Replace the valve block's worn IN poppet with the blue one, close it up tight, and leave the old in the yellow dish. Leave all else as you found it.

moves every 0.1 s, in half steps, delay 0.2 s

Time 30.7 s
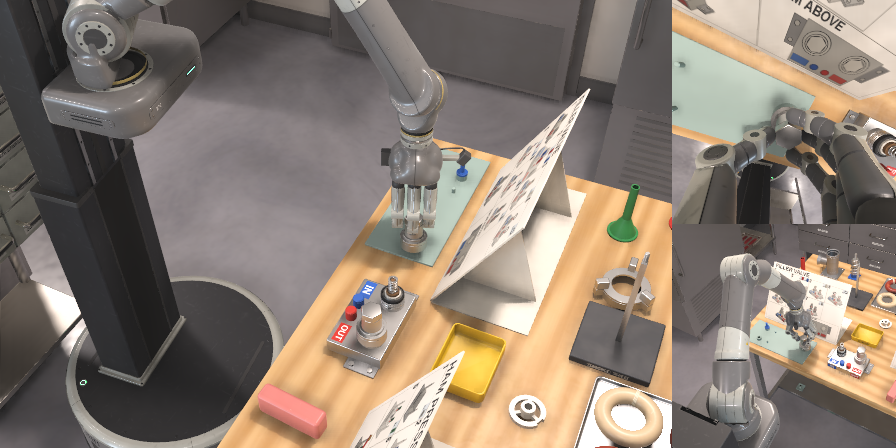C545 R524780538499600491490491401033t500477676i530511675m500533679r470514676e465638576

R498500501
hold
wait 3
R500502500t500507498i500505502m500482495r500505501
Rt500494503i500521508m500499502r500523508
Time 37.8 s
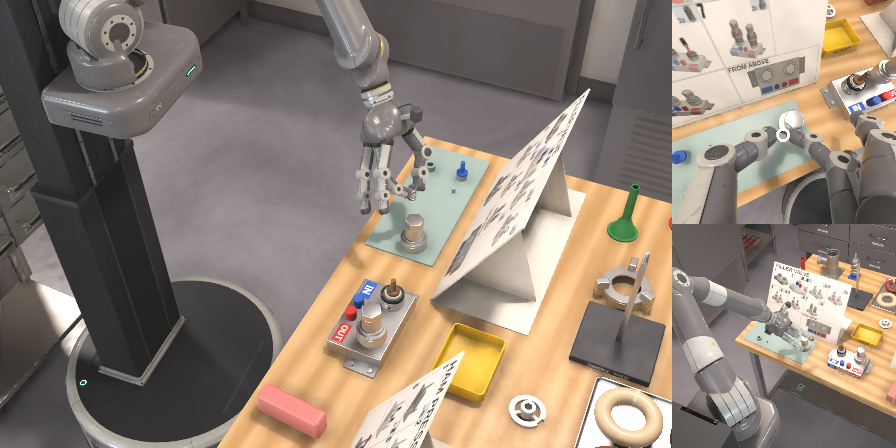C545 R523769550533582453423494436012t500479675i530594676m500515677r470596676e450640627

R525520600499486498500e470528555
R524526592499486498500e475536551
R520538576499488498500e486542540
R514546551500492500500
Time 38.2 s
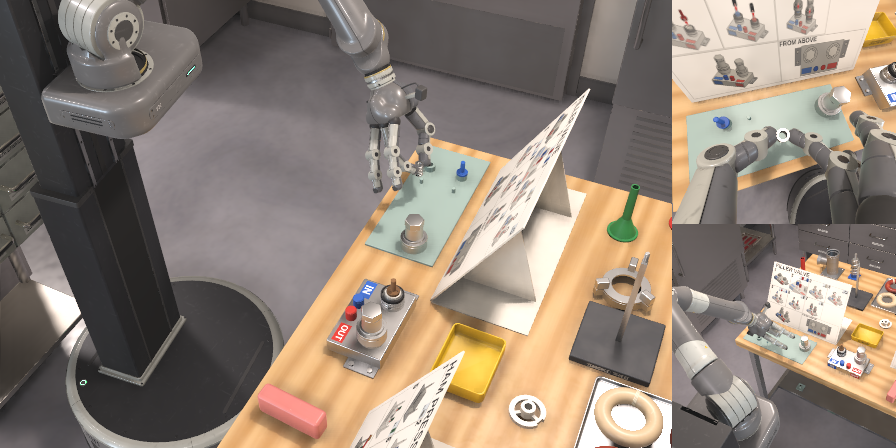C545 R528773573539581456430495429012t500479675i530594676m500515677r470595676e443646640

R508542525
R501532508
R498520501
R499510498
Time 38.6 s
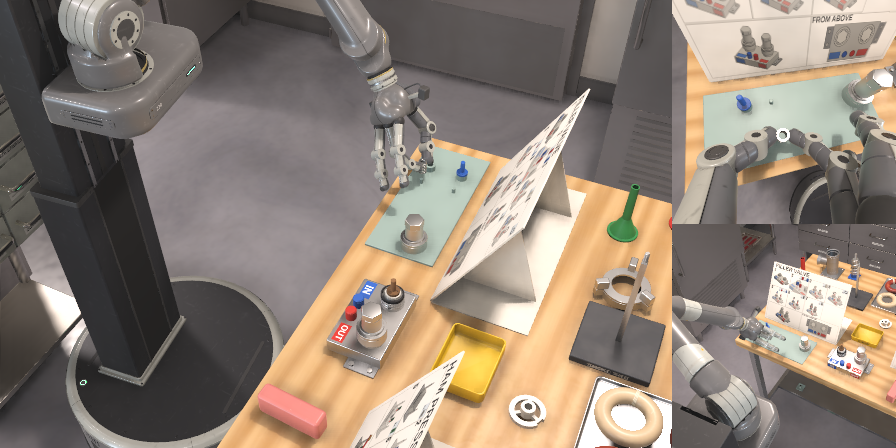C545 R530782583541581458434495425012t500479675i530594676m500515677r470595676e442655647

hold
R500500500
hold
hold
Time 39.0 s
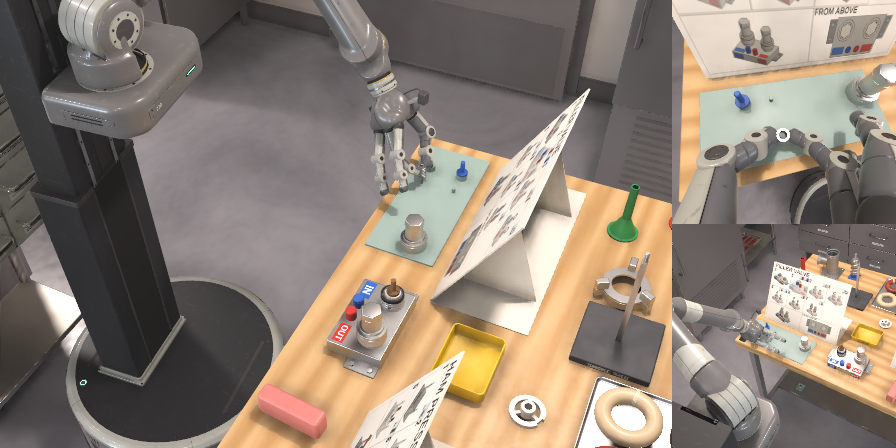C545 R530784583541581458434495425012t500480675i530594676m500515677r470595676e443657646

hold
R499508503
R500516506
R500520506
R501520502
R500516500
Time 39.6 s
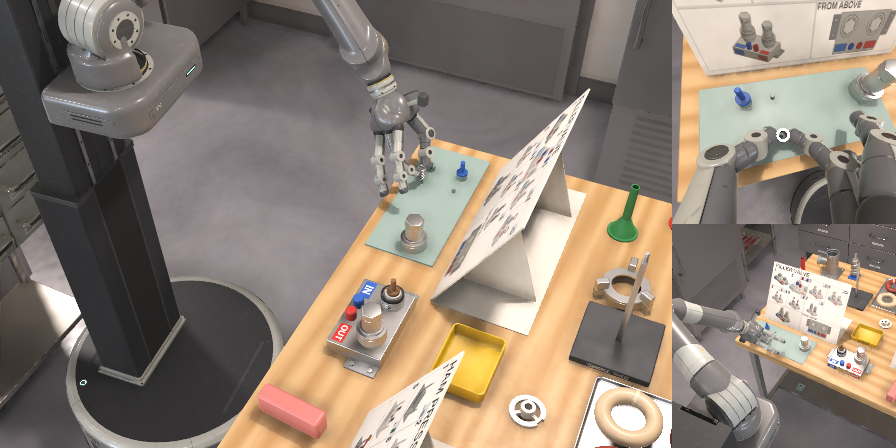C545 R530787584541581458434495425012t500480675i530594676m500515677r470595676e443659647

R499514498
R500510500
R500504500
hold
